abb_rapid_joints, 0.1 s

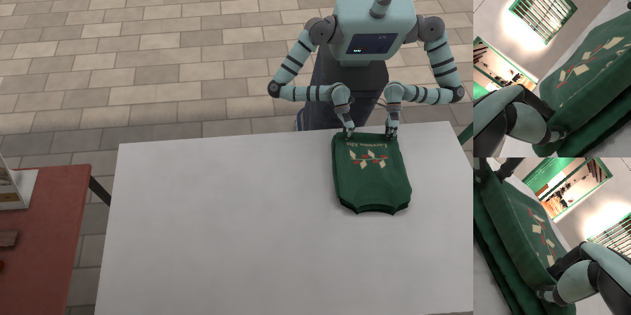R joints 37 43 -46 132 33 -94 80, 462 -105 66, 33 0 -94, 89 31 32, 4, tips 13 27 105, 19 44 106, 3 44 106. L joints 50 38 -61 129 39 -120 119, 461 79 67, 34 1 -94, -94 -1 -34, 3, tips 13 -30 105, 17 -45 106, 3 -46 106. Torso joints 214. Base. Camera 1264 -537 1284, -50 -4 -87, -2 100 -4
T_ROB_R: MoveAbsJ [36.8,43.1,-46.3,132.1,32.6,-94.3,79.9], vmax, fine, tool0;
T_ROB_R: g_MoveTo 4.2;
T_ROB_R: Set_thumb [13.3,27.3,105.4];
T_ROB_R: Set_index [19.0,44.0,106.1];
T_ROB_R: Set_middle [3.1,44.2,106.2];
T_ROB_L: MoveAbsJ [50.1,38.4,-61.2,128.9,38.7,-119.7,119.2], vmax, fine, tool0;
T_ROB_L: g_MoveTo 3.3;
T_ROB_L: Set_thumb [13.2,-29.8,105.4];
T_ROB_L: Set_index [16.8,-45.4,106.3];
T_ROB_L: Set_middle [2.9,-46.2,106.2];
Set_torso [213.8];
Set_base [0.0,0.0,0.0];

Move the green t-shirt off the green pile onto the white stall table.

T_ROB_R: MoveAbsJ [41.0,43.4,-43.4,132.2,41.9,-98.8,80.9], vmax, fine, tool0;
T_ROB_R: g_MoveTo 0.0;
T_ROB_R: Set_thumb [16.2,55.6,93.5];
T_ROB_R: Set_index [15.5,24.9,97.1];
T_ROB_R: Set_middle [3.8,34.7,101.2];
T_ROB_L: MoveAbsJ [52.7,38.2,-56.6,129.0,47.7,-122.8,118.4], vmax, fine, tool0;
T_ROB_L: g_MoveTo 0.0;
T_ROB_L: Set_thumb [15.7,-58.2,92.7];
T_ROB_L: Set_index [16.2,-25.4,97.4];
T_ROB_L: Set_middle [3.6,-36.3,100.9];
